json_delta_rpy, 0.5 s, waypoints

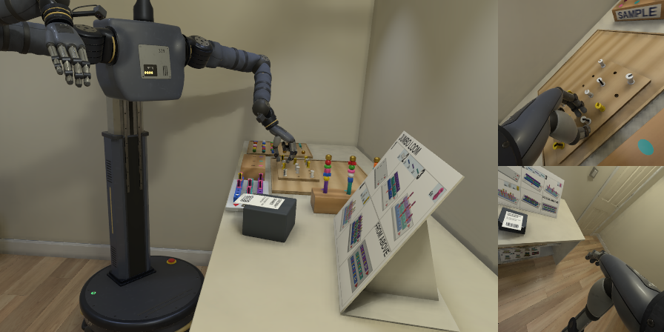R 415 -400 351, 0 0 -100, 98 -18 0, 96, tips 15 -30 113, 21 123 113, 4 124 114, -13 124 110, -29 118 91. L 405 403 49, 0 0 -100, -86 -52 0, 23, tips 15 -28 125, 24 -66 125, 7 -66 125, -10 -40 66, -21 -39 60. Base. Camera 1311 -761 410, -66 70 -26, 72 69 4

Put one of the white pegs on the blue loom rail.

{"right": {"position": {"x": -0.4, "y": 0.1, "z": -0.1}, "thumb": {"thumb_x": -0.1, "thumb_y": -0.3, "thumb_z": -0.2}, "index": {"index_x": 0.0, "index_y": 0.5, "index_z": -0.5}, "middle": {"middle_x": 0.0, "middle_y": -0.5, "middle_z": -0.2}, "ring": {"ring_x": 0.1, "ring_y": -0.2, "ring_z": 0.5}, "little": {"little_x": -0.3, "little_y": 1.2, "little_z": -1.3}}, "left": {"position": {"x": -0.9, "y": 0.6, "z": -9.1}, "rotation": {"roll": 0.0, "pitch": -0.1, "yaw": 0.0}, "thumb": {"thumb_x": 0.2, "thumb_y": -0.2, "thumb_z": 0.0}, "index": {"index_x": 0.0, "index_y": -0.1, "index_z": 0.0}, "middle": {"middle_x": 0.0, "middle_y": -0.1, "middle_z": 0.0}, "ring": {"ring_x": -0.1, "ring_y": 0.0, "ring_z": -0.6}, "little": {"little_x": -0.4, "little_y": 0.0, "little_z": -0.7}}}
